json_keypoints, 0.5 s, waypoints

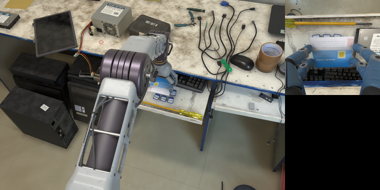R 1019 69 78, 0 0 -100, 0 100 0, 88, tips 18 -52 147, 18 53 147, -18 53 147, -18 -54 147. Camera 314 -191 1038, 53 27 -81, 34 -94 -9
{"arm": {"points": [1019.4, 69.1, 197.9, 1019.5, 15.3, 77.7, 1019.4, 123.6, 78.0], "thumb": [18.4, -51.6, 147.0], "index": [18.4, 52.7, 147.0], "middle": [-18.4, 52.5, 147.1], "ring": [-18.4, -53.7, 146.8]}}

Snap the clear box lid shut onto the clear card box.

{"arm": {"points": [1019.5, 53.5, 195.9, 1019.5, 6.8, 75.9, 1019.5, 100.1, 75.9], "thumb": [18.4, -35.8, 146.9], "index": [18.4, 26.4, 145.8], "middle": [-18.4, 26.3, 145.8], "ring": [-18.4, -26.4, 145.7]}}
